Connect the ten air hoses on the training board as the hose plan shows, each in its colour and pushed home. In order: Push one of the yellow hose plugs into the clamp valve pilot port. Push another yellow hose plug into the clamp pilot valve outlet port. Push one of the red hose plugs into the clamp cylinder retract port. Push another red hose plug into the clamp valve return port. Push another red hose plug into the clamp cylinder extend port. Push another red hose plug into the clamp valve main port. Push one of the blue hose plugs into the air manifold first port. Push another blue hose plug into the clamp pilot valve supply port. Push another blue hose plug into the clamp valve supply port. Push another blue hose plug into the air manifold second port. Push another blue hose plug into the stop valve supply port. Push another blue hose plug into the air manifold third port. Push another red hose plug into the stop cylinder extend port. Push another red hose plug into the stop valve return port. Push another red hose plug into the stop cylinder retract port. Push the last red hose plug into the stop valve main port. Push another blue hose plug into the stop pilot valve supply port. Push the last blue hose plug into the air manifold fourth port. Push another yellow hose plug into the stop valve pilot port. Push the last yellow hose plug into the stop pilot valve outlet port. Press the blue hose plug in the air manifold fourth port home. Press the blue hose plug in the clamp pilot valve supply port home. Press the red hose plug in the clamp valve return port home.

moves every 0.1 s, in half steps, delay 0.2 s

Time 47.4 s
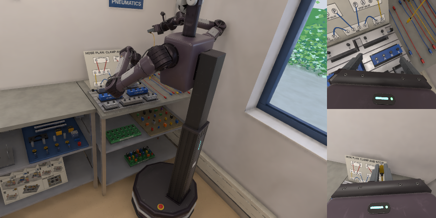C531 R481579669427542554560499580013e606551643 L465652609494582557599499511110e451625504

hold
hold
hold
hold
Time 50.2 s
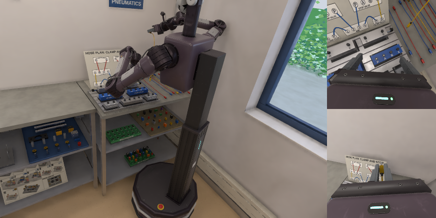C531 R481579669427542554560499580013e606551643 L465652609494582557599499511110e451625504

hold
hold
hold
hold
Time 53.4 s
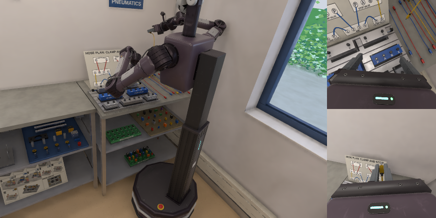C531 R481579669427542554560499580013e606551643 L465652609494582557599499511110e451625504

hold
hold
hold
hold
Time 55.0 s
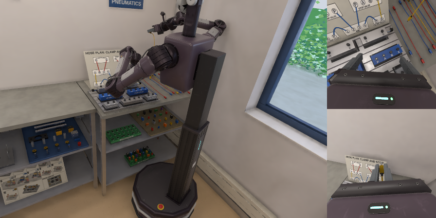C531 R481579669427542554560499580013e606551643 L465652609494582557599499511110e451625504

hold
hold
hold
hold
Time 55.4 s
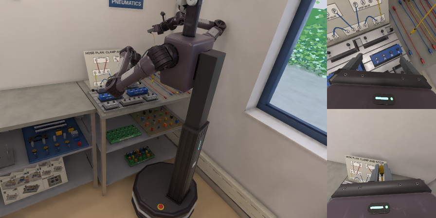C531 R481579669427542554560499580013e606551643 L465652609494582557599499511110e451625504

hold
hold
hold
hold
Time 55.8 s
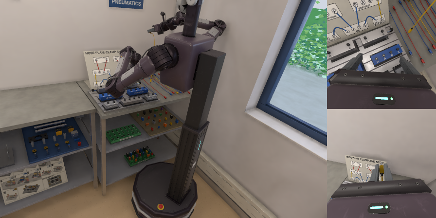C531 R481579669427542554560499580013e606551643 L465652609494582557599499511110e451625504

hold
hold
hold
hold
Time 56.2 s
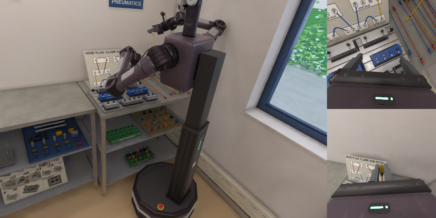C531 R481579669427542554560499580013e606551643 L465652609494582557599499511110e451625504

hold
hold
hold
hold
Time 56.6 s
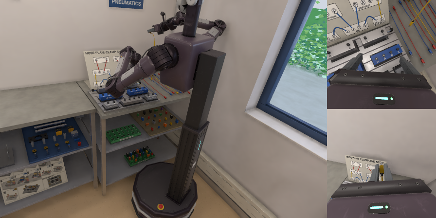C531 R481579669427542554560499580013e606551643 L465652609494582557599499511110e451625504

hold
hold
hold
hold
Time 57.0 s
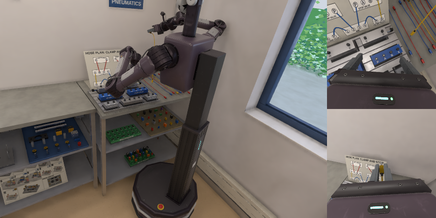C531 R481579669427542554560499580013e606551643 L465652609494582557599499511110e451625504

hold
hold
hold
hold
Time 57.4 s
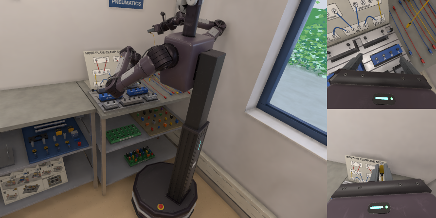C531 R481579669427542554560499580013e606551643 L465652609494582557599499511110e451625504

hold
hold
hold
hold
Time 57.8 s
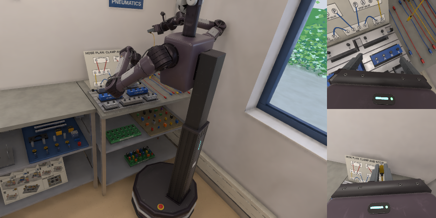C531 R481579669427542554560499580013e606551643 L465652609494582557599499511110e451625504

hold
hold
hold
hold
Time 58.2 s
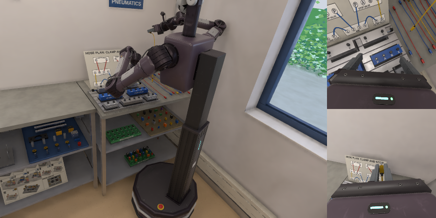C531 R481579669427542554560499580013e606551643 L465652609494582557599499511110e451625504

hold
hold
hold
hold
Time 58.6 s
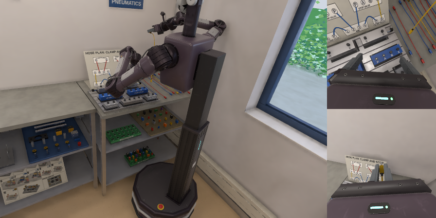C531 R481579669427542554560499580013e606551643 L465652609494582557599499511110e451625504

hold
hold
hold
hold
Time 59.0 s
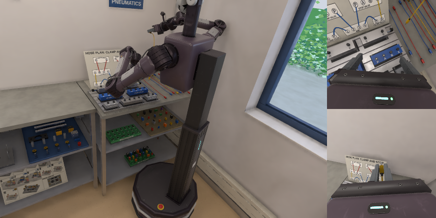C531 R481579669427542554560499580013e606551643 L465652609494582557599499511110e451625504

hold
hold
hold
hold
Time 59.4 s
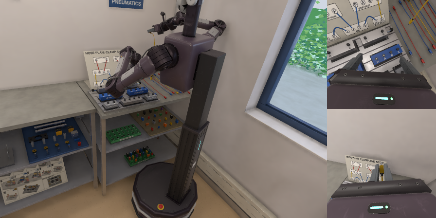C531 R481579669427542554560499580013e606551643 L465652609494582557599499511110e451625504

hold
hold
hold
hold
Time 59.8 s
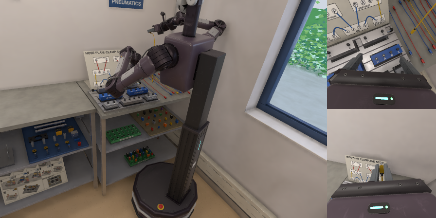C531 R481579669427542554560499580013e606551643 L465652609494582557599499511110e451625504

hold
hold
hold
hold
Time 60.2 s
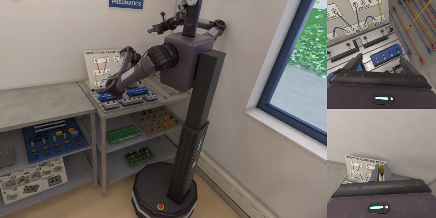C531 R481579669427542554560499580013e606551643 L465652609494582557599499511110e451625504

hold
hold
hold
hold
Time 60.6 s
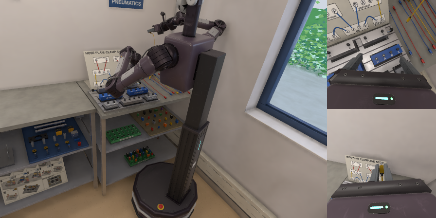C531 R481579669427542554560499580013e606551643 L465652609494582557599499511110e451625504

hold
hold
hold
hold
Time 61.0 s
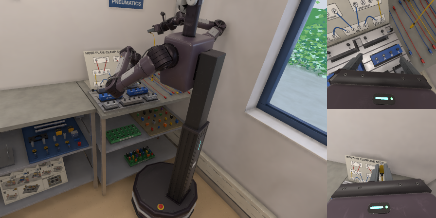C531 R481579669427542554560499580013e606551643 L465652609494582557599499511110e451625504

hold
hold
hold
hold
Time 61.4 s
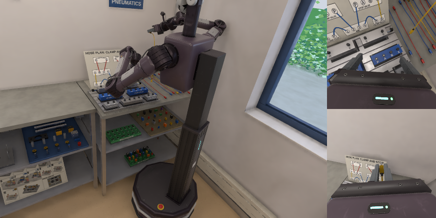C531 R481579669427542554560499580013e606551643 L465652609494582557599499511110e451625504

hold
hold
hold
hold
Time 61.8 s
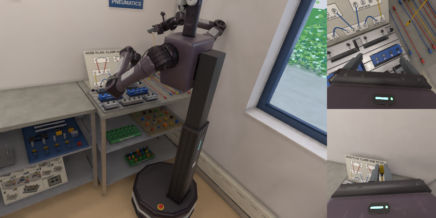C531 R481579669427542554560499580013e606551643 L465652609494582557599499511110e451625504

hold
hold
hold
hold
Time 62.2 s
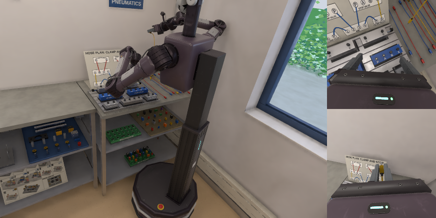C531 R481579669427542554560499580013e606551643 L465652609494582557599499511110e451625504

hold
hold
hold
hold
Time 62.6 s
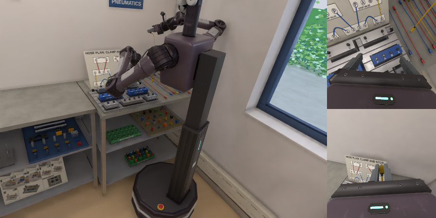C531 R481579669427542554560499580013e606551643 L465652609494582557599499511110e451625504

hold
hold
hold
hold
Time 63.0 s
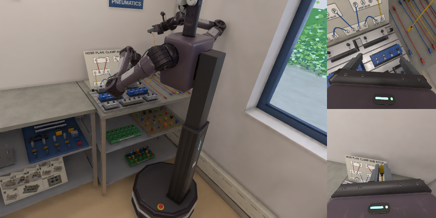C531 R481579669427542554560499580013e606551643 L465652609494582557599499511110e451625504

hold
hold
hold
hold
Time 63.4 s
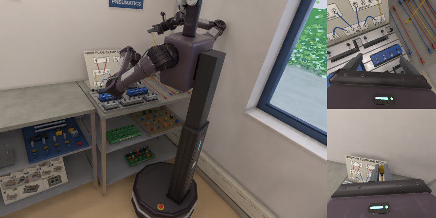C531 R481579669427542554560499580013e606551643 L465652609494582557599499511110e451625504

hold
hold
hold
hold
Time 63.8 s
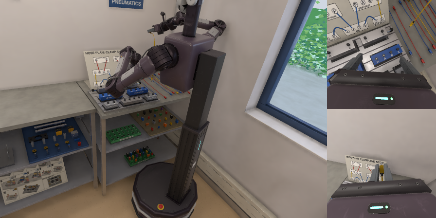C531 R481579669427542554560499580013e606551643 L465652609494582557599499511110e451625504

hold
hold
hold
hold
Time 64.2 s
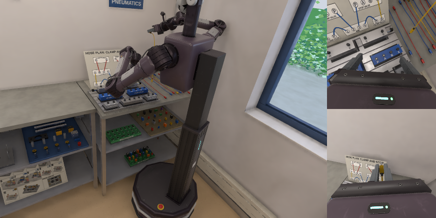C531 R481579669427542554560499580013e606551643 L465652609494582557599499511110e451625504

hold
hold
hold
hold
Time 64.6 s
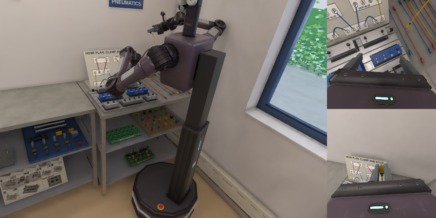C531 R481579669427542554560499580013e606551643 L465652609494582557599499511110e451625504

hold
hold
hold
hold
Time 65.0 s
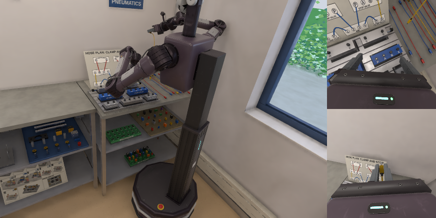C531 R481579669427542554560499580013e606551643 L465652609494582557599499511110e451625504

hold
hold
hold
hold
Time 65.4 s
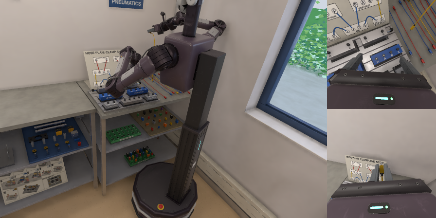C531 R481579669427542554560499580013e606551643 L465652609494582557599499511110e451625504

hold
hold
hold
hold
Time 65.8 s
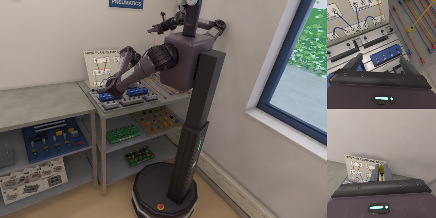C531 R481579669427542554560499580013e606551643 L465652609494582557599499511110e451625504

hold
hold
hold
hold
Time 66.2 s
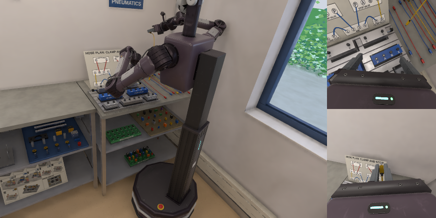C531 R481579669427542554560499580013e606551643 L465652609494582557599499511110e451625504

hold
hold
hold
hold
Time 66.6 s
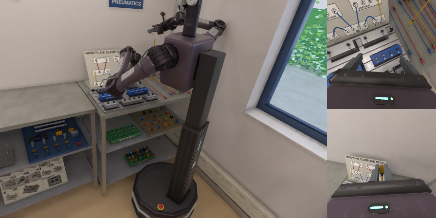C531 R481579669427542554560499580013e606551643 L465652609494582557599499511110e451625504

hold
hold
hold
hold
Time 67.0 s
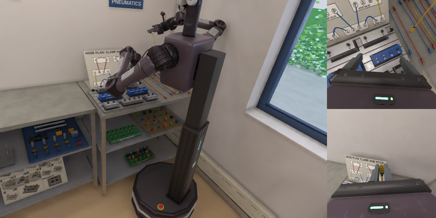C531 R481579669427542554560499580013e606551643 L465652609494582557599499511110e451625504

hold
hold
hold
hold
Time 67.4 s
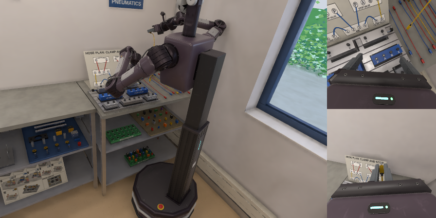C531 R481579669427542554560499580013e606551643 L465652609494582557599499511110e451625504

hold
hold
hold
hold
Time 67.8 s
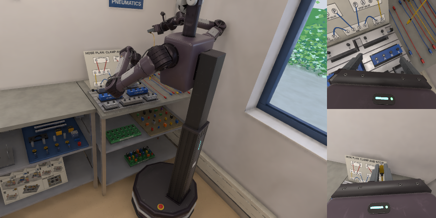C531 R481579669427542554560499580013e606551643 L465652609494582557599499511110e451625504

hold
hold
hold
hold
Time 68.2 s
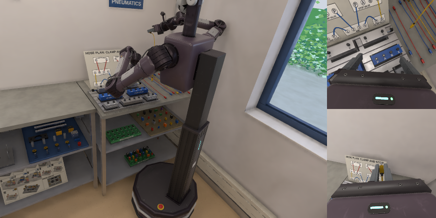C531 R481579669427542554560499580013e606551643 L465652609494582557599499511110e451625504

hold
hold
hold
hold
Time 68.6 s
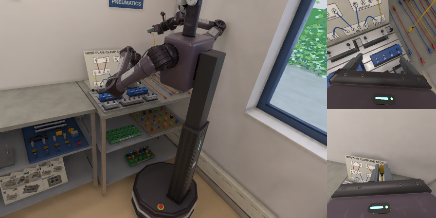C531 R481579669427542554560499580013e606551643 L465652609494582557599499511110e451625504

hold
hold
hold
hold
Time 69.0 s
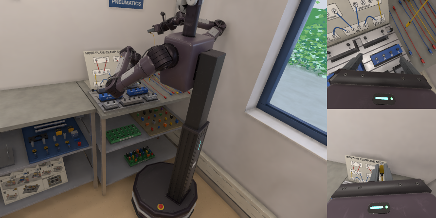C531 R481579669427542554560499580013e606551643 L465652609494582557599499511110e451625504

hold
hold
hold
hold
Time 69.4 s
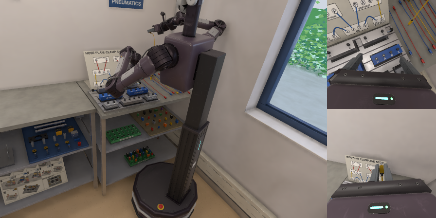C531 R481579669427542554560499580013e606551643 L465652609494582557599499511110e451625504

hold
hold
hold
hold
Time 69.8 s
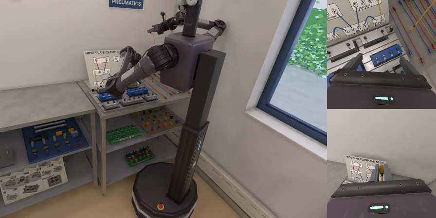C531 R481579669427542554560499580013e606551643 L465652609494582557599499511110e451625504

hold
hold
hold
hold
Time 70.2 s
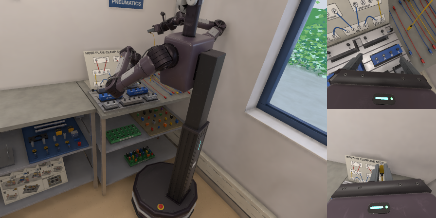C531 R481579669427542554560499580013e606551643 L465652609494582557599499511110e451625504

hold
hold
hold
hold
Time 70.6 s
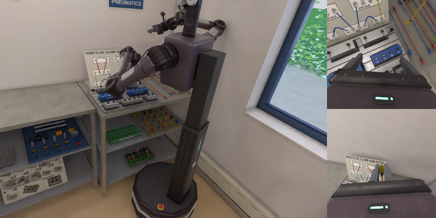C531 R481579669427542554560499580013e606551643 L465652609494582557599499511110e451625504

hold
hold
hold
hold
